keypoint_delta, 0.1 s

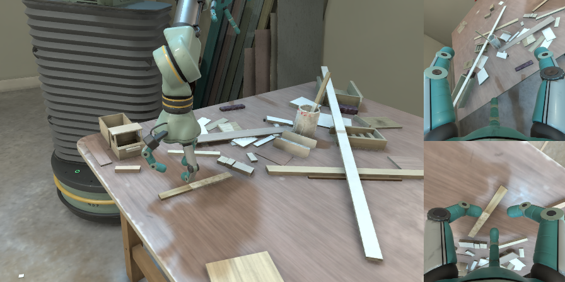R -46 379 519, 2 100 -3, -56 4 83, 48, tips 0 -32 133, 28 16 133, -27 16 133. L 91 122 1171, 48 48 -74, -87 12 -48, 142, tips 0 82 147, 71 -41 147, -71 -41 147. Camera 437, 4 49 87, 100 -8 0

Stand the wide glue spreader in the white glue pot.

R500508495491502509500497504t500500500i500500500m500500500 L500500500
